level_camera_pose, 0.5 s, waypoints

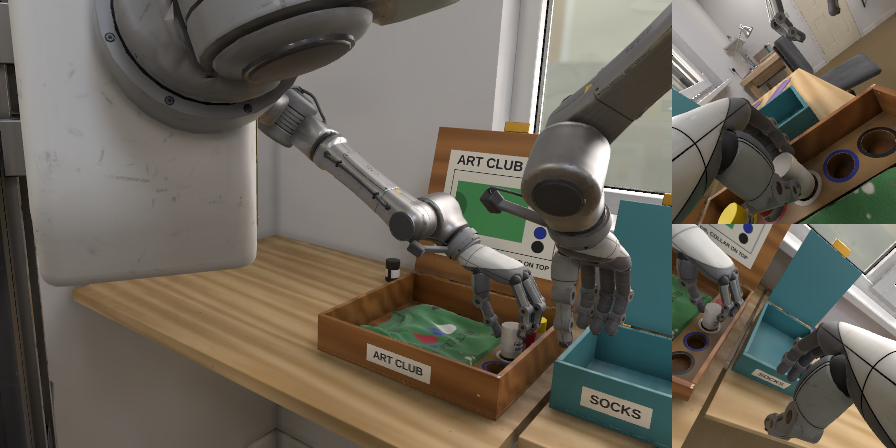R 306 294 665, 0 100 0, 75 0 66, 49, tips 13 18 134, 25 84 135, 7 83 135, -11 84 131. L 296 394 879, 23 95 -20, -73 31 61, 29, tips 15 -28 134, 25 -72 135, 7 -74 135, -11 -69 132. Base. Camera 471, 1 25 97, 100 -2 0
R577573416500600500575500566049t500500500i500500500m500500500r500500500 L574599470523595480427531561029t500500500i500500500m500500500r500500500 B500500500

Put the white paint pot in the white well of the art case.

L574602470523595480427531561014t499487497i499507499m500506498
